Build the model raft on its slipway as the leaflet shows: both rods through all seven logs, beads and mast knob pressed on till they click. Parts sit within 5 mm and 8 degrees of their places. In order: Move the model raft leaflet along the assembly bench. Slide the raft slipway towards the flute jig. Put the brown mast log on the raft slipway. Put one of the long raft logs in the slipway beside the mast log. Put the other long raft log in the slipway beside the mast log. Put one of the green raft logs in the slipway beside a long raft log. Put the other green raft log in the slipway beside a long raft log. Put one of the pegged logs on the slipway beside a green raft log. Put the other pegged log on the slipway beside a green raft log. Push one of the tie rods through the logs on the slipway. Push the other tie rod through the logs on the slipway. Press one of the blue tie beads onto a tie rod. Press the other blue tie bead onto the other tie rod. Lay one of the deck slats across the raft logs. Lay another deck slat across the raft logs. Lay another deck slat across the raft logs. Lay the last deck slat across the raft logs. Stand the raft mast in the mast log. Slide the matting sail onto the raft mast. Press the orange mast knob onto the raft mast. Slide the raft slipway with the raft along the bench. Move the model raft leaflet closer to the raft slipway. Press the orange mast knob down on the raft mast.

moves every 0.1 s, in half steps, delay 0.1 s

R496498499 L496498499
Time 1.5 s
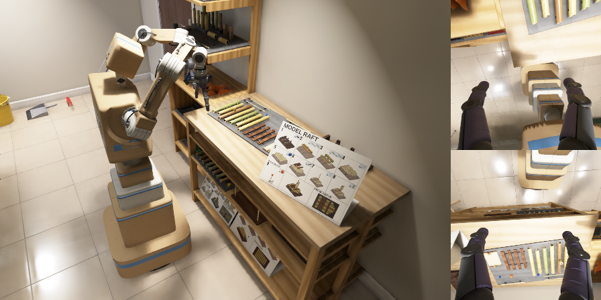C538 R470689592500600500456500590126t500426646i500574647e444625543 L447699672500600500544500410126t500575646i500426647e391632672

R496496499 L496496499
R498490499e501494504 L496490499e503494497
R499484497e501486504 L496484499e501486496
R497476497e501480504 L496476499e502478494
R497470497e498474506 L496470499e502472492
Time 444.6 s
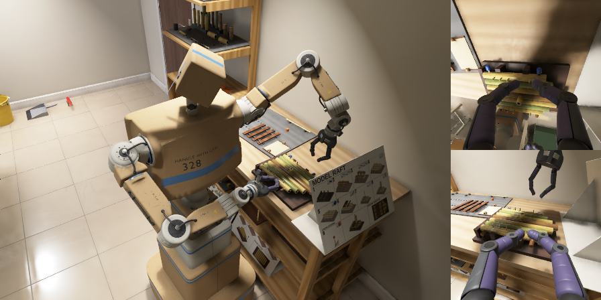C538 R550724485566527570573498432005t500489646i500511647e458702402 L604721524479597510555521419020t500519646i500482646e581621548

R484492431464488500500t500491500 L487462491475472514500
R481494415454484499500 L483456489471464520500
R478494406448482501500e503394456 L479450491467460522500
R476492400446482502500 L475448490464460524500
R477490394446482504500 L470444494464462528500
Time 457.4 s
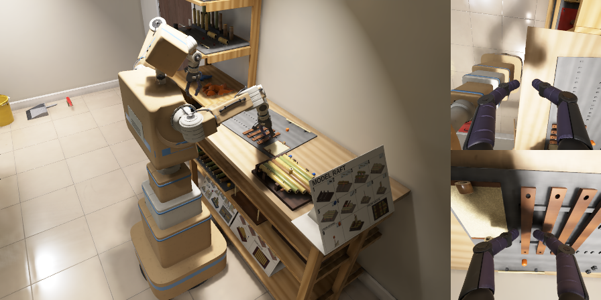C538 R559748602524595519438500579024t500480646i500520647e525658541 L453710655493600504575503566020t500519646i500482646e410623672

R499516496
R501508496
R501502496
hold
hold
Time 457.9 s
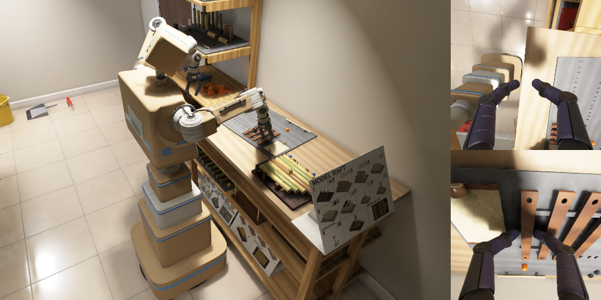C538 R559751602524595519438500579023t500480646i500520647e525660541 L453711655493600504575503566020t500519646i500482646e410623672

hold
Rt500505500i500495500
hold
Ri500495500
Rt500501500i500498499
Rt500512495i500481492
R499498496t500523488i500466481
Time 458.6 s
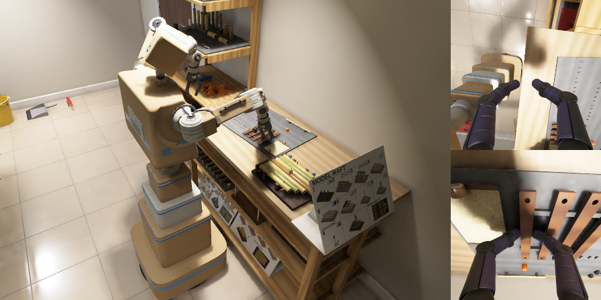C538 R559751602524595519438500579017t500483646i500517647e525660541 L453711655493600504575503566020t500519646i500482646e410623672

Rt500530482i500458472
Rt500529483
Rt500529484i500458473
hold
Ri500458472
hold
R498490498
R498480498
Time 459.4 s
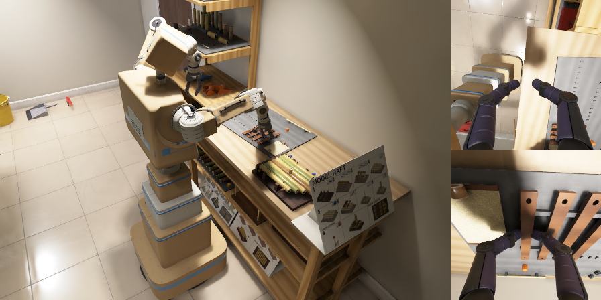C538 R559751602524595519438500579013t500486645i500515646e525660541 L453711655493600504575503566020t500519646i500482646e410623672

R499466496
R499452496
R499436496
R499418496
R497420495
